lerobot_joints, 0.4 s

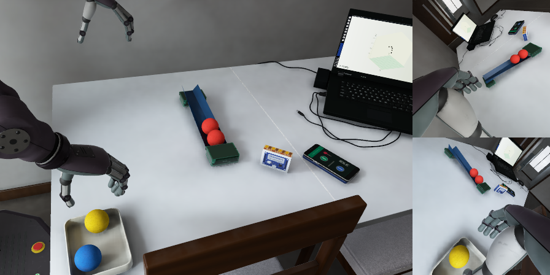R joints 17 6 4 140 -34 0 -1, 472 -300 126, -2 0 -100, 96 29 -2, 75, tips 15 -2 140, 21 87 141, 4 87 140, -12 88 136, -27 90 121. L joints 4 7 21 128 -69 30 67, 561 154 270, 0 0 -100, -100 0 0, 114, tips 15 24 137, 21 -109 141, 4 -109 141, -13 -110 136, -28 -111 118. Torso joints 480. Camera 512 -833 689, 28 72 -63, 95 -32 6
{"right_j1.pos": 16.5, "right_j2.pos": 5.9, "right_j3.pos": 4.1, "right_j4.pos": 139.6, "right_j5.pos": -34.0, "right_j6.pos": -0.4, "right_j7.pos": -1.4, "right_grip.pos": 65, "right_thumb_x.pos": 14.8, "right_thumb_y.pos": -2.5, "right_thumb_z.pos": 139.7, "right_index_x.pos": 21.0, "right_index_y.pos": 87.3, "right_index_z.pos": 140.6, "right_middle_x.pos": 4.1, "right_middle_y.pos": 87.1, "right_middle_z.pos": 140.4, "right_ring_x.pos": -12.5, "right_ring_y.pos": 87.8, "right_ring_z.pos": 136.0, "right_little_x.pos": -27.4, "right_little_y.pos": 90.1, "right_little_z.pos": 120.6, "left_j1.pos": 3.5, "left_j2.pos": 6.9, "left_j3.pos": 20.8, "left_j4.pos": 127.6, "left_j5.pos": -69.0, "left_j6.pos": 30.3, "left_j7.pos": 66.9, "left_grip.pos": 100, "left_thumb_x.pos": 15.0, "left_thumb_y.pos": 24.4, "left_thumb_z.pos": 137.4, "left_index_x.pos": 21.1, "left_index_y.pos": -109.2, "left_index_z.pos": 140.6, "left_middle_x.pos": 4.0, "left_middle_y.pos": -109.3, "left_middle_z.pos": 140.5, "left_ring_x.pos": -12.5, "left_ring_y.pos": -110.0, "left_ring_z.pos": 135.9, "left_little_x.pos": -28.1, "left_little_y.pos": -111.1, "left_little_z.pos": 118.1, "t1.pos": 480.0}

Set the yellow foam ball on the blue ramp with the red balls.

{"right_j1.pos": 8.5, "right_j2.pos": 11.8, "right_j3.pos": -7.7, "right_j4.pos": 140.6, "right_j5.pos": -41.9, "right_j6.pos": -8.0, "right_j7.pos": 1.6, "right_grip.pos": 66, "right_thumb_x.pos": 14.9, "right_thumb_y.pos": -2.9, "right_thumb_z.pos": 139.7, "right_index_x.pos": 21.0, "right_index_y.pos": 87.3, "right_index_z.pos": 141.2, "right_middle_x.pos": 4.0, "right_middle_y.pos": 87.0, "right_middle_z.pos": 141.0, "right_ring_x.pos": -12.5, "right_ring_y.pos": 88.2, "right_ring_z.pos": 136.0, "right_little_x.pos": -27.5, "right_little_y.pos": 90.0, "right_little_z.pos": 120.7, "left_j1.pos": 3.5, "left_j2.pos": 6.9, "left_j3.pos": 20.9, "left_j4.pos": 127.5, "left_j5.pos": -68.8, "left_j6.pos": 30.4, "left_j7.pos": 66.8, "left_grip.pos": 100, "left_thumb_x.pos": 15.0, "left_thumb_y.pos": 24.4, "left_thumb_z.pos": 137.4, "left_index_x.pos": 21.1, "left_index_y.pos": -109.2, "left_index_z.pos": 140.6, "left_middle_x.pos": 4.0, "left_middle_y.pos": -109.3, "left_middle_z.pos": 140.5, "left_ring_x.pos": -12.5, "left_ring_y.pos": -110.0, "left_ring_z.pos": 135.9, "left_little_x.pos": -28.1, "left_little_y.pos": -111.1, "left_little_z.pos": 118.1, "t1.pos": 479.8}
